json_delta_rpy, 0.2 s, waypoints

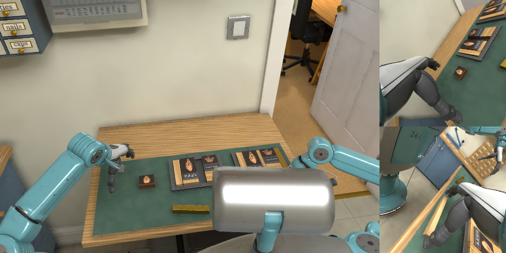R 396 -179 918, 0 1 -100, -8 100 1, 96, tips 15 -24 116, 21 117 117, 4 118 118. L 502 304 1034, 1 0 -100, -93 37 0, 96, tips 15 25 116, 21 -118 117, 5 -119 117. Camera -155 171 1729, 77 -10 -63, -15 -99 -3

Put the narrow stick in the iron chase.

{"right": {"position": {"x": 0.1, "y": 0.3, "z": -9.9}, "rotation": {"roll": 0.3, "pitch": 0.0, "yaw": 0.0}, "thumb": {"thumb_x": 0.0, "thumb_y": -0.4, "thumb_z": -1.0}, "index": {"index_x": 0.4, "index_y": 0.0, "index_z": 0.0}, "middle": {"middle_x": 0.0, "middle_y": -0.1, "middle_z": -0.2}}, "left": {"position": {"x": -0.2, "y": 0.0, "z": 0.0}, "rotation": {"roll": -0.1, "pitch": 0.0, "yaw": 0.9}, "thumb": {"thumb_x": 0.0, "thumb_y": 0.1, "thumb_z": 0.0}, "middle": {"middle_x": 0.0, "middle_y": -0.2, "middle_z": -0.5}}}
